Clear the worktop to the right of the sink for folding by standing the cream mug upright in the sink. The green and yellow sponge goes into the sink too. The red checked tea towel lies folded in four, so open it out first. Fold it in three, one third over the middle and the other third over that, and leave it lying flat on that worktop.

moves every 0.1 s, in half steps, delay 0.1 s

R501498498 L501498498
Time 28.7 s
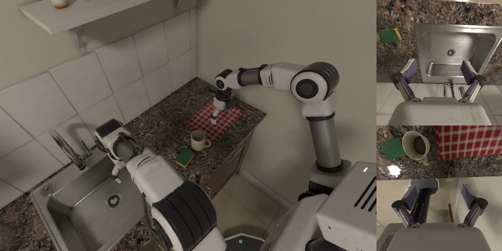C550 R529677406500600500568500573096e582589355 L439663329500600500432500427096e493595271

R486512494504492507500
R459536486511478518500
R440554479517468524500 L501500496
R433558477518464528500
R438558480518466528500
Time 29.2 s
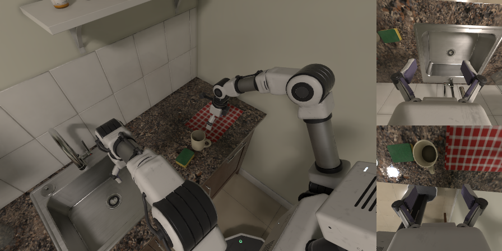C550 R521685403488599507556501583096e578590353 L440663329500600500432500427096e493595271

R444558486515470525500
R459556493511478518500
R473554499
R485542500
R492526500
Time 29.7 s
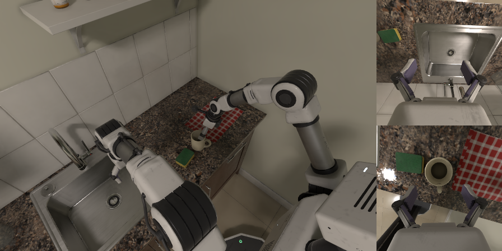C550 R509699401473595512539500592096e569595353 L439663329500600500432500427096e493595271

R498510499
hold
R501498498
hold
hold
hold
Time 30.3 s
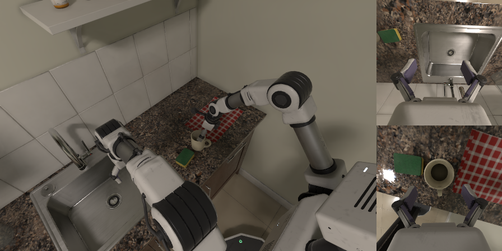C550 R509702401472595512539500592096e567597355 L440663329500600500432500427096e493595271

hold
hold
R503496495
hold
hold
hold
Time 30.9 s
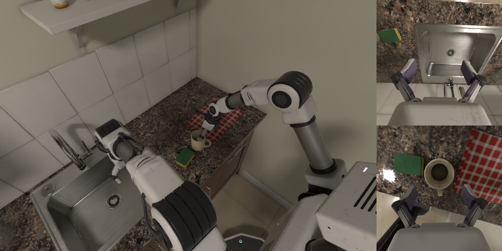C550 R509702401472595512539500592096e567596354 L439663329500600500432500427096e493595271

R492526502
R483556505
R477572506
R479568508
R485552504
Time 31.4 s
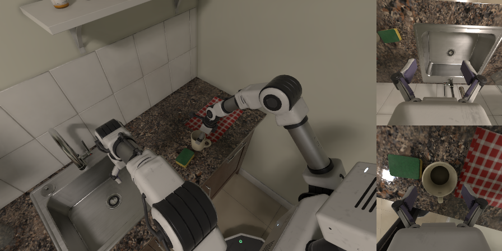C550 R506711402472595512539500592096e562602358 L439663329500600500432500427096e493595271

R490536501
R498516499
R499504498
hold
R501498498501500502460
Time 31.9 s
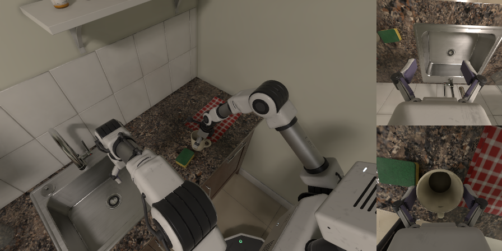C550 R503719403472595512539500592096e557608360 L440663329500600500432500427096e493595271

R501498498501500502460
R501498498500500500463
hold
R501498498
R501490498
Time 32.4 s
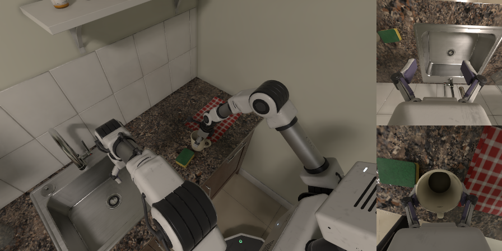C550 R503719403472595512539500592076e557608360 L439663329500600500432500427096e493595271

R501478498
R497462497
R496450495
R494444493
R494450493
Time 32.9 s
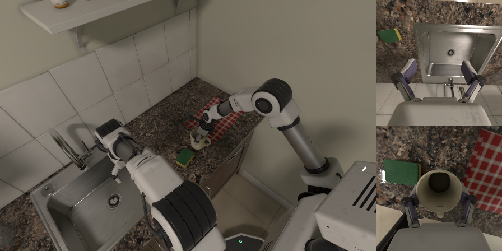C550 R502713403472595512539500592077e559605358 L439663329500600500432500427096e493595271

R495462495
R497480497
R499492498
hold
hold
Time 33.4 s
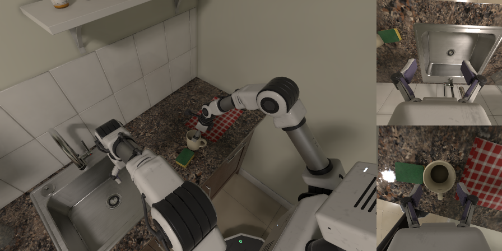C550 R501706403472595512539500592078e560601355 L439663329500600500432500427096e493595271

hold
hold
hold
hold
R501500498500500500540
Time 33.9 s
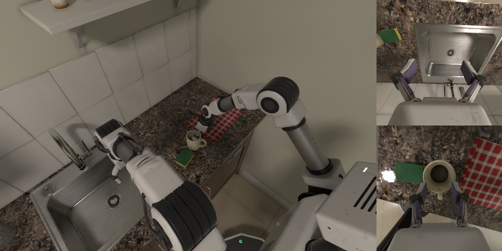C550 R501706402472595512539500592055e560601355 L439663329500600500432500427096e493595271

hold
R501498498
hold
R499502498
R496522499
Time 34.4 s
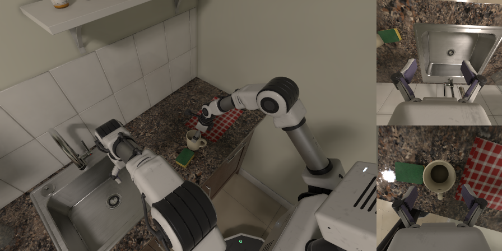C550 R501706402472595512539500592095e560601355 L439663329500600500432500427096e493595271

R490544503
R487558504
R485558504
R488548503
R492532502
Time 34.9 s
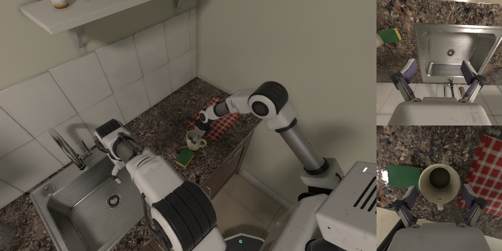C550 R498716403472595512539500592095e555609358 L439663329500600500432500427096e493595271

R498516499
hold
hold
R501498498500500500460
hold
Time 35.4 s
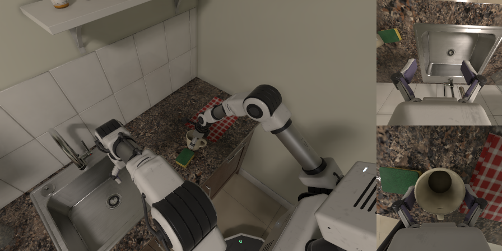C550 R497721404472595512539500592095e553612360 L439663329500600500432500427096e493595271

hold
hold
R502498499
R502488499
R499476498
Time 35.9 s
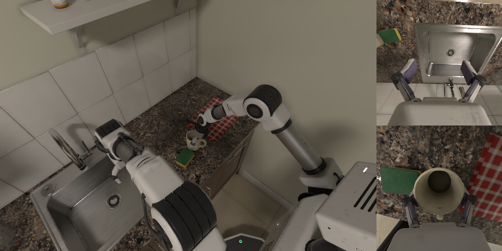C550 R497721404472595512539500592076e553612360 L439663329500600500432500427096e493595271

R497460497
R496450493
R496446493
R494450493
R496464495
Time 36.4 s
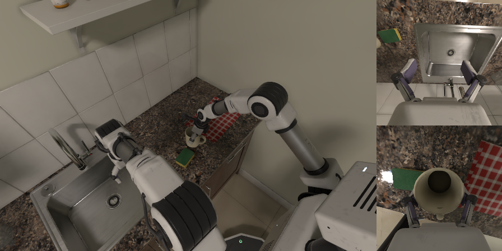C550 R496710403472595512539500592076e556606356 L439663329500600500432500427096e493595271

R497478497
hold
R501494498
hold
hold
R501496498
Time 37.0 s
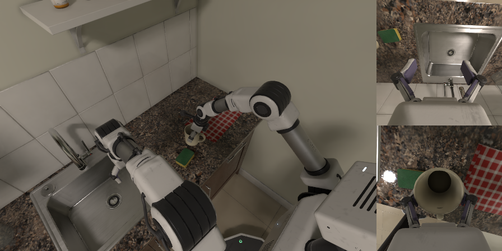C550 R496707403472595512539500592076e556605355 L439663329500600500432500427096e493595271

R487496489501488502500 L499506502504512501500
R462498475501464502500 L492518510513532501500
R442498462500446500500 L488528516517548502500
R434498458500440500500 L483532515519554501500
R434498458501438502500 L484532517519554501500
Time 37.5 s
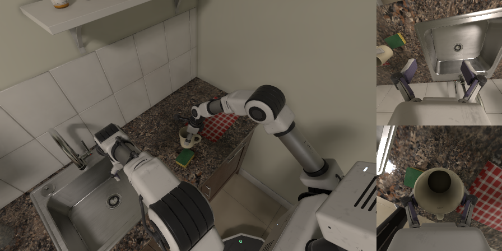C550 R487707398470595504514500599076e552608353 L438667332501600508416505446096e491596271

R436498457501438502500 L486530518521554500500
R437498459499438502500 L488528518521554500500
R439496459499440502500 L488530516521552500500
R437498459499438502500 L488530518521554500500
R437498459501438502500 L488530518519554501500
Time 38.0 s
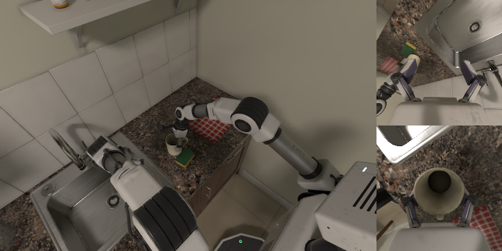C550 R471708388472595488461500592076e543617351 L434676337508597523401510491096e484599270

R441506460501442502500 L488530518519554503500
R449516466501450502500 L488530518521554500500
R461532473499466502500 L488530518521554500500
R474552482499484502500 L488530518521554500500
R487556489 L490528517519552501500
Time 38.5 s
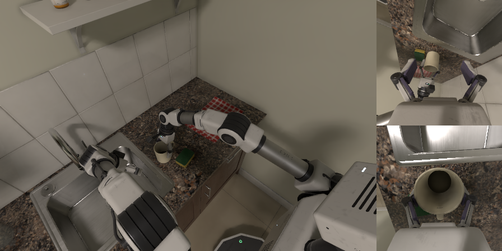C550 R457713380479595478428500569076e533634352 L430684342521592532409507540096e474608271

R496544495 L492526515517548502500
R501522498 L495520512515536502500
R505508496 L500512506511524501500
L502504501
L502500499502504499500
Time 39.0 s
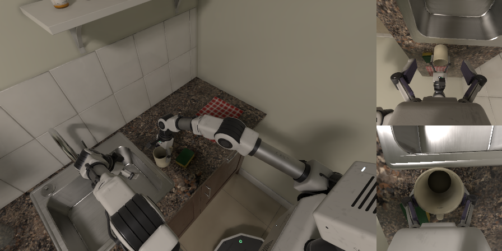C550 R455721379479595478427500568076e531642352 L427689345532588534427500568096e467618274

hold
hold
hold
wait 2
L506498498
L508496498
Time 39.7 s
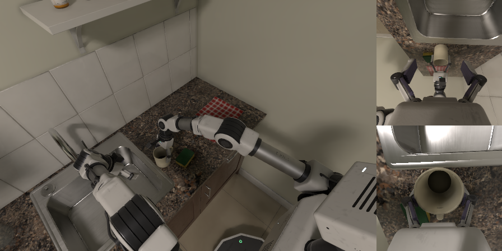C550 R455721379479595477427500568076e531642353 L427690345533588534427500569096e466619274

hold
hold
hold
R504496499
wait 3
R504498499500500500520
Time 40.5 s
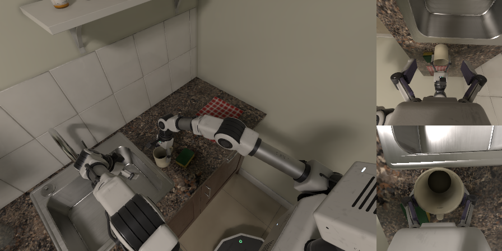C550 R455721379479595477427500569076e531642353 L428689345533588534427500569096e467619274

L504498499
hold
hold
R506494498
R511474503
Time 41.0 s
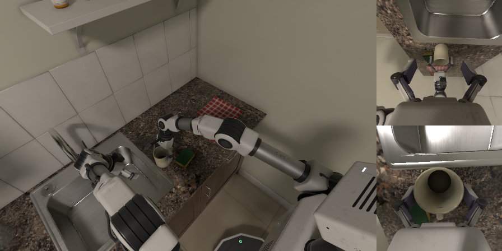C550 R455721379479595477427500569096e531642353 L428689345533588534427500569096e467619274

R515452508 L504498499
R518436514
R523432514 L509500504
R531436514502498499500 L523510523
R542444515502494499496 L539520543
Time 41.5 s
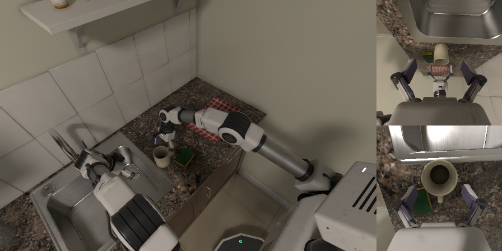C550 R459708382479595478427500569096e534634353 L428690346533588534427500569096e467619274

R564470513501490498500 L548526555
R582492513503486495495 L551528558
R592504510505484495500 L549526557
R589506508505484495497 L548524555
R585506508505486495500 L548526553
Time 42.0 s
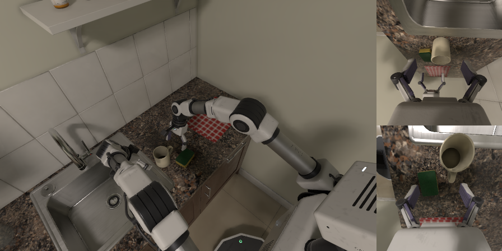C550 R476704386483596479421499561086e542619353 L440696360532588534427500569096e473624284

R572506507503488497500 L546526554
R551504505503490497500 L542524548
R530502502 L536520542
R512500499 L526514528
L514508515
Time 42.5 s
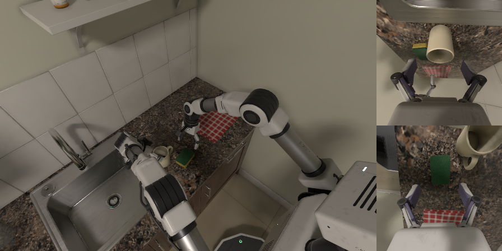C550 R490705387486597480416499554085e549611354 L450703373532588534427500569096e479633293

L507500502
hold
hold
L501498498
hold
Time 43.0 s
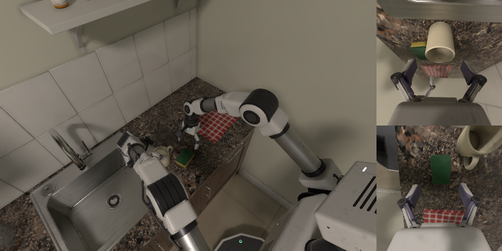C550 R490705387487597480416500554085e549611354 L451703374532588534427500569096e479633294

hold
L509516502
L517540510
L523560514
L524564518
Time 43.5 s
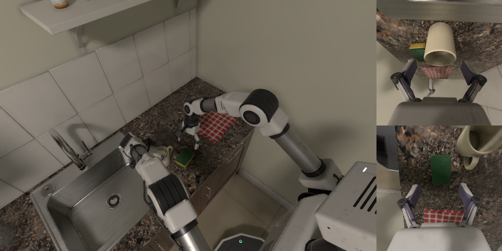C550 R490705387487597480416500554085e549611354 L453709376533588534427500569096e479635295

L521554515
L518540512
L512522505
hold
hold
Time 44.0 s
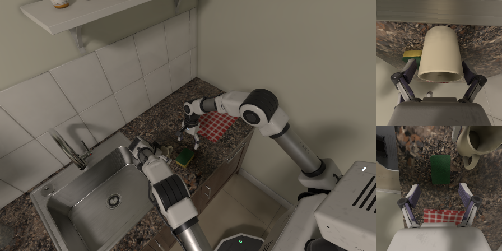C550 R489705387487597480416500554085e549611354 L457720379533588534427500569096e480644299

L501498496501500502460
L501498498500500500460
L501498498500500500461
hold
hold
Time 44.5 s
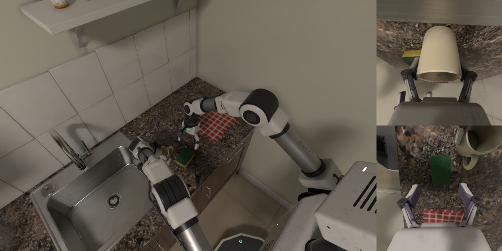C550 R490705387487597480416500554085e549611354 L457720380532588534427500569076e480644299

L503494495
L503484495
L500470494
L495458491
L494454485
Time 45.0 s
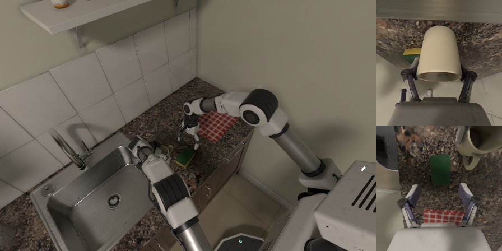C550 R489705387487597480416500554085e549611354 L456716379532588534427500569076e481642298

L491454484
L492464486
L495476491
L498488494
L501494496
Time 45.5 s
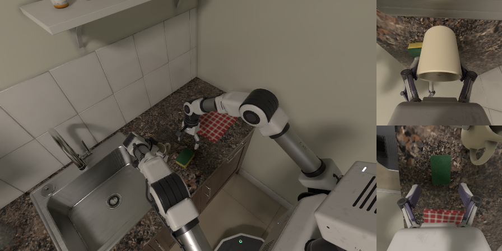C550 R489705387487597480416500554085e549611354 L454708377532588534427500569076e481637296

hold
R503498497
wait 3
L500496494
hold
hold
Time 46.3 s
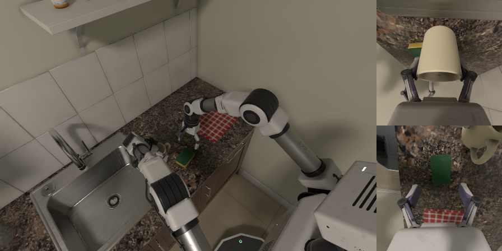C550 R490705387487597480416500554085e549611354 L454708377532588534427500569076e481636296

L503496495
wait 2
L471498464500490500500
R499502496 L440498434500480500500
R492526488 L422496414500474500500
R483552478 L422496414500474500500
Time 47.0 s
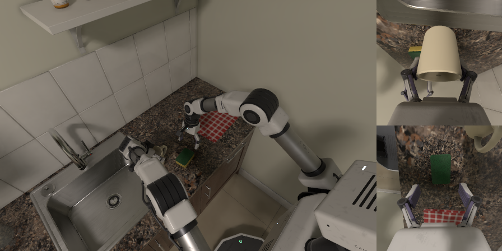C550 R490705388487597479416500554085e549611354 L448709371530588536423500564076e478632292

R483568476 L423498416500476500500
R484568480 L426502419498476501500
R491566482 L432510427498476501500
R494562485 L446526438498478501500
R497548488 L463550456499486502500
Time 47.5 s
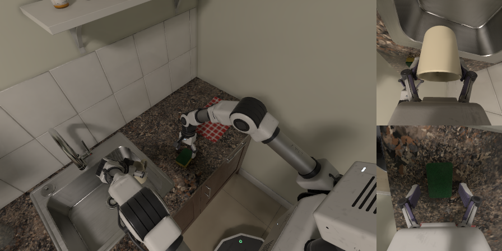C550 R485721383487597479416500554085e542620354 L429710351522588542411500545076e467624279

R498536492500500500460 L477574471
R501518496 L492594488500498500500
R501506498 L499604496
L503608497
L503608497
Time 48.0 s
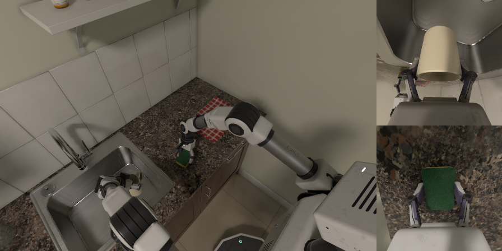C550 R484729381487597480416500554054e539625354 L422729345519588543408501540076e460634278

L504600499
L504592499
R503500497500500500496 L504572499
R503498497 L504554499
R499484498 L504532499
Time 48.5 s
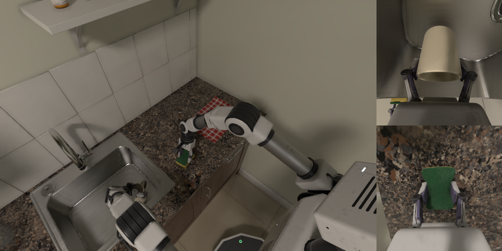C550 R484729381487597480416500554047e539625354 L422756345519588543408501539076e457656282

R495470497 L504516499
R493460498 L504504499
R495464497 L503498497
R498474499
R499484498
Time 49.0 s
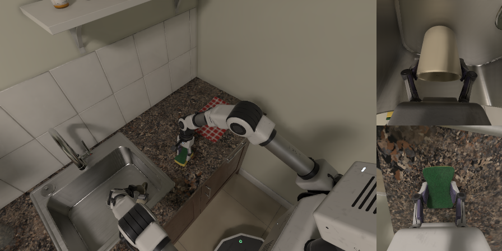C550 R483723381487597480416500554046e540622352 L423760345519588543408500539076e456658282

hold
hold
R504498499
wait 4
R504498499 L502494501
hold
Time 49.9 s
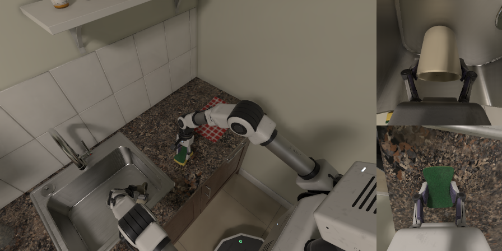C550 R482721381487597480416500554046e540621352 L423760345519588543408500539076e456658282

L504496499
R504498499
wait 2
L504498499
L504502499
L504506499
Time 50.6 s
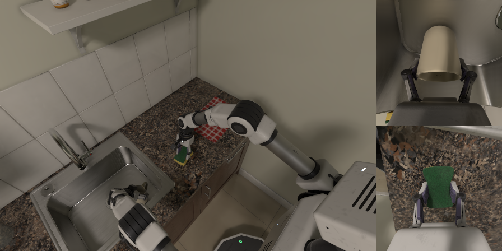C550 R483721381487597480416500554046e540621352 L423760345519588543408500539076e457658282

L501508498
L501508498
L503508497
L504508499
L504496499
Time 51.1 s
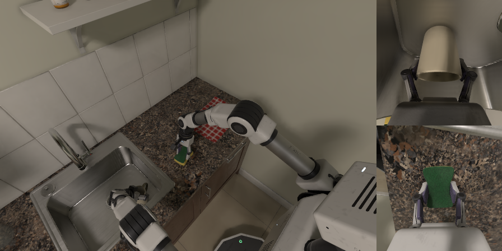C550 R483721381487597480416500554046e540621352 L423762345519588543408500539076e456660282

hold
hold
hold
L503496497
hold
L503498497500500500520
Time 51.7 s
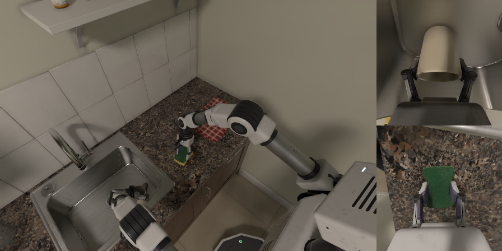C550 R483721381487597480416500554046e540621352 L423762345519588543408500539076e456660282

hold
hold
L502496499
R483498498500504500500 L501488496
R443500495500514500500 L498468484
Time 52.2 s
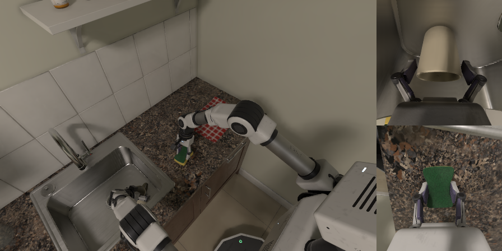C550 R483721381487597480416500554046e540621352 L423762345519588543408500539096e456660282

R409502492500520500500 L494452477
R396504491501524502500 L493446475
R411510492501522502500 L494440479
R443520495 L500428484
R470530498501506502500 L503416489
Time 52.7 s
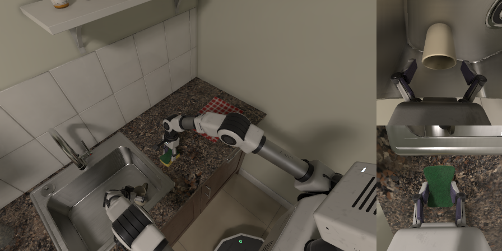C550 R462722380485597482426501567046e532636351 L421751340518588544408500539096e455649279

R485536500 L507412494
R493530498501500502539 L507412496
R498516499501500502500 L508414498
L511416503
R504500499 L518424512500504500500
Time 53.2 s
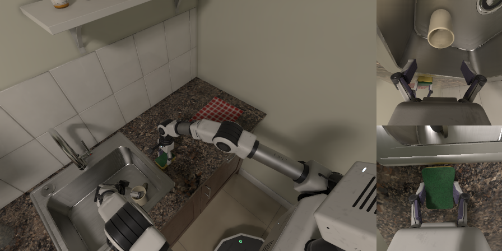C550 R457729379484597482427501568066e530646352 L421730339518588544408500539096e458632274

R506494500 L524434520500508500497
R507486502 L531446529501516498500
R509470504 L535456536503522497495
R513446509 L539464543505524496500
R519432517499506502496 L542468547505524496497
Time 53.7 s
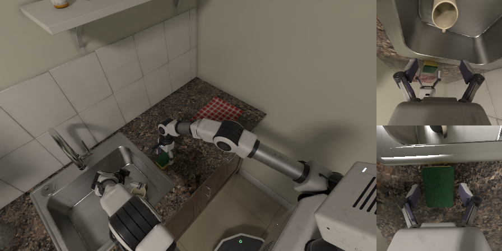C550 R457727380484597483427500569085e530644352 L427715345523588542412500548091e464624276

R527436532499516502500 L547470549505524496500
R537450550499530504490 L547474549505524496497
R543466567497544505500 L547480549503522497500
R546476576495552505492 L545490550504518499500
R547482578496554507500 L544500548
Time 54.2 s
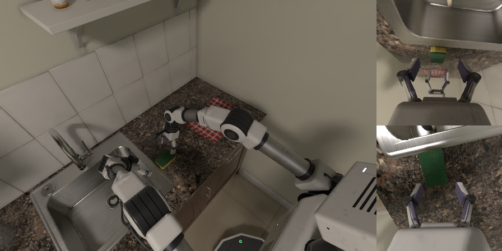C550 R464713390478596485442499582073e537631355 L438708357534586539424500565085e470628284

R549482578498556507492 L541508545
R549484578498558507500 L541514543
R549488578500556506492 L540520541
R546498576500556506500 L538520539
R544508575502556506493 L529518531
